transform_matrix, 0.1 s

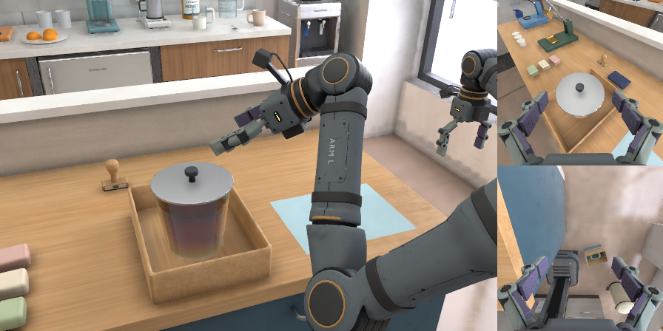R 641 -216 955, 0 0 -100, 0 -100 0, 106. L 521 443 1157, 52 67 -53, 79 -62 0, 106. Camera -190 655 1503, 83 -30 -48, -34 -94 0
right matrix: 1.000 0.000 -0.002 0.641 0.000 -1.000 -0.002 -0.216 -0.002 0.002 -1.000 0.955; gripper: 0.106
left matrix: 0.324 0.787 0.524 0.521 0.415 -0.616 0.669 0.443 0.850 0.001 -0.526 1.157; gripper: 0.106

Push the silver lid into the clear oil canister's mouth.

right matrix: 1.000 0.000 -0.001 0.641 0.000 -1.000 -0.001 -0.216 -0.001 0.001 -1.000 0.955
left matrix: 0.323 0.789 0.523 0.517 0.414 -0.614 0.672 0.439 0.851 0.000 -0.525 1.165
